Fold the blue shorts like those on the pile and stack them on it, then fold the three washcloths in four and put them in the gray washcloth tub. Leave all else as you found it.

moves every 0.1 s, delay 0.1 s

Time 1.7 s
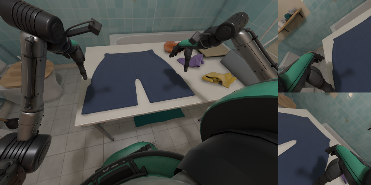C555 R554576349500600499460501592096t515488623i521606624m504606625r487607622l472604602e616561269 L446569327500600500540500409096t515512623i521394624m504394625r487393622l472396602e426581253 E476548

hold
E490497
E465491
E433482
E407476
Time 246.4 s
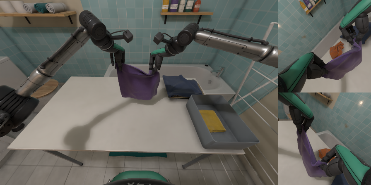C544 R518571361480598491458500591000t514537624i521550625m506552626r487547621l472549609e602530288 L476564361500600500474500403000t515455625i522447627m502450626r488453622l472451610e410556291 E500541

hold
hold
hold
hold
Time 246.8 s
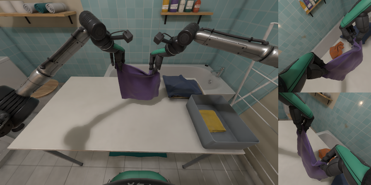C544 R518571361480598491458500591000t514537624i521550625m506552626r487547621l472549609e602530288 L476564361500600500474500403000t515455625i522447627m502450626r488453622l472451610e410556291 E500541

hold
hold
hold
hold
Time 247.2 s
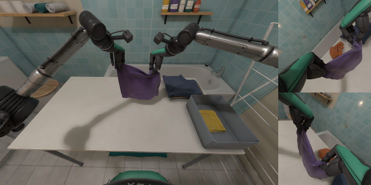C544 R518571361480598491458500591000t514537624i521550625m506552626r487547621l472549609e602530288 L476564361500600500474500403000t515455625i522447627m502450626r488453622l472451610e410556291 E500541

hold
hold
hold
hold
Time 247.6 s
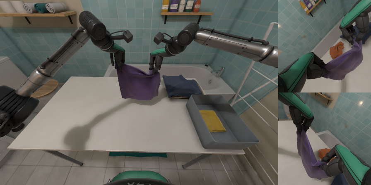C544 R518571361480598491458500591000t515537624i521550625m506552626r487547621l472549609e602530288 L476564361500600500474500403000t515455625i522447627m502450626r488453622l472451610e410556291 E500541

hold
hold
hold
hold
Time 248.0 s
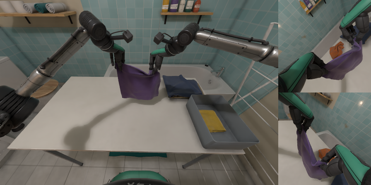C544 R518571361480598491458500591000t515537624i521550625m506552626r487547621l472549609e602530288 L476564361500600500474500403000t515455625i522447627m502450626r488453622l472451610e410556291 E500541

hold
R500504500 L500501499e497498499
R499509499 L501504500
R499514499 L501507500
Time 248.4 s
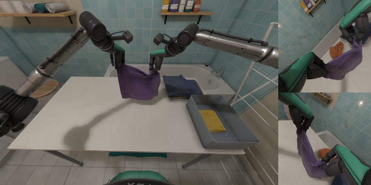C544 R518573361481598491458500591000t515537624i521550625m506552626r487547621l472549609e602531288 L476565361500600500474500403000t515455625i522447627m502450626r488453622l472451610e409555291 E500541

R500516500e499502501 L502510500
R500518500 L502511499
R499517500 L501512499
R499518499 L500512499
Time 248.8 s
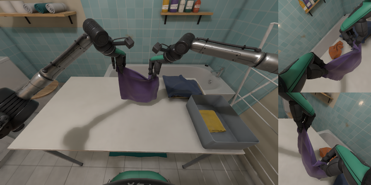C544 R518580361481598491458500591000t514537624i521550625m506552626r487547621l472549609e602532288 L477569361500600500474500403000t515455625i522447627m502450626r488453622l472451610e409557290 E500541

R498517499501499499500 L501512499
R498518499 L501512498
R499517499 L500512498
R499516498 L500513497
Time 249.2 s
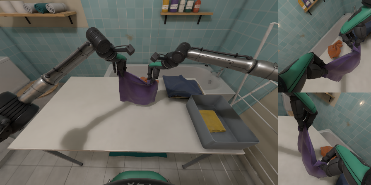C544 R517588360482598491458500591000t514537624i521550625m506552626r487547621l472549609e602536288 L477575360500600500474500403000t515455625i522447627m502450626r488453622l472451610e408560289 E500541

R500516496 L500514495
R500516494 L500514493
R500516492 L500514491
R500515490 L500514490
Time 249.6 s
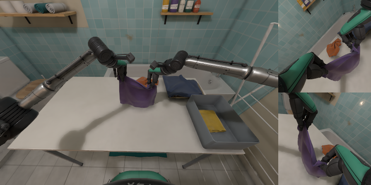C544 R517595358482598491458500591000t514537624i521550625m506552626r487547621l472549609e602538288 L477581358500600500474500403000t515455625i522447627m502450626r488453622l472451610e407562287 E500541

R501515489e505502496 L500514489
R500515489 L500513489
R500514489 L500513489
R500513489 L500512489
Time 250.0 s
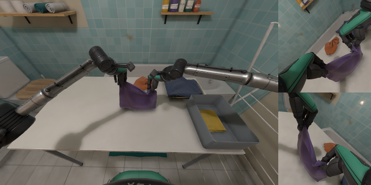C544 R517601354482598491458500591000t514537624i521550625m506552626r487547621l472549609e604539286 L477587354500600500474500403000t515455625i522447627m502450626r488453622l472451610e404565284 E500541

R501513488 L500513488
R501512487 L499512487
R500513486 L500513486
R500513487 L500512486
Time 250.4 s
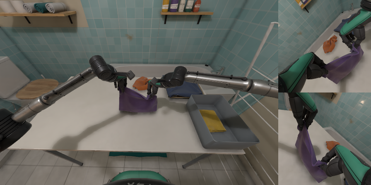C544 R517606348482598491458500591000t514537624i521550625m506552626r487547621l472549609e606542285 L477592348500600500474500403000t515455625i522447627m502450626r488453622l472451610e402568280 E500541

R500512487 L499512487
R501512487 L499512487e493501492
R500512487 L500512487
R500512487501500500500 L500512487
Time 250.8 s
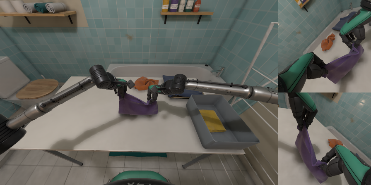C544 R517612342481598491458500591000t514537624i521550625m506552626r487547621l472549609e608545282 L477598342500600500474500403000t515455625i522447627m502450626r488453622l472451610e399569276 E500541

R500513486503500500500 L499513486
R501513487504500500500 L499512487
R501513487504500500500 L500512487
R500513487504500500500 L500512487
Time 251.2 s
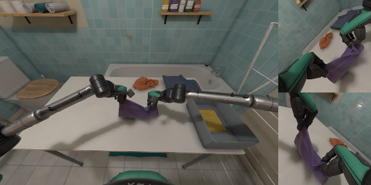C544 R517617337481598495458496590000t514537624i521550625m506552626r487547621l472549609e609548280 L477604337500600500474500403000t515455625i522447627m502450626r488453622l472451610e397571273 E500541

R500513487505500500500 L500512487
R500512486505500500500 L500512487
R500512486504500500500 L500512487
R501513487504500500500 L499512487
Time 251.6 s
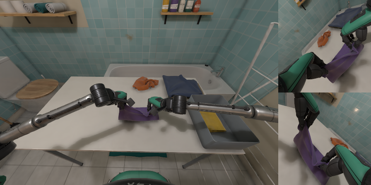C544 R517623331481598503458490590000t514537624i521550625m506552627r487547621l472549609e611553276 L477610331500600500474500403000t515455625i522447627m502450626r488453622l472451610e395573268 E500541

R501512487504500500500 L499511487
R500510489504500500500e502506495 L500509489
R500507492503500500500 L500506492
L499503496
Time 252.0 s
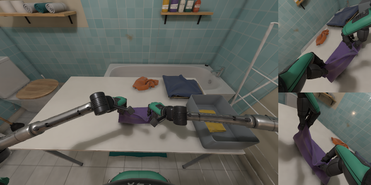C544 R517627327481598508458485589000t515537624i521550625m506552627r487547621l472549609e612556273 L477613327500600500474500403000t515455625i522447627m502450626r488453622l472451610e394574266 E500541

R500501499 L499501499
hold
hold
hold
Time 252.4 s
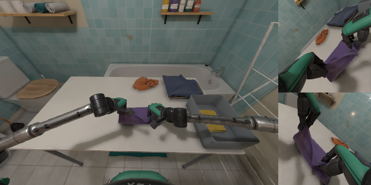C544 R517628326481598508458485589000t515537624i521550625m506552627r487547621l472549609e612556273 L477614326500600500474500403000t515455625i522447627m502450626r488453622l472451610e394574265 E500541

R501500501501501501500 L500500501
R501500501502504502500 L499500503500499499500
R501500502504507503500 L499500505500498498500
R500501502505508504500 L499500506499497498500
R500501503505509505500 L499501506499497498500
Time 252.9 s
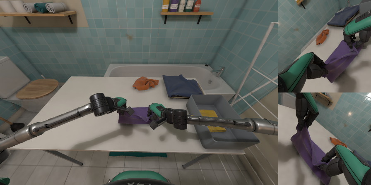C544 R517628327479597513465480591000t514537624i521550625m506552627r487547621l472549609e612560271 L477614327502600500476500403000t515455625i522447627m502450626r488453622l472451610e394574265 E500541

R499501503504509506500 L499501507500498498500
R499501503505509505500 L499502507500498498500
R499501503505509505500 L499502507499497498500
R499501503505509505500 L499502507499497498500
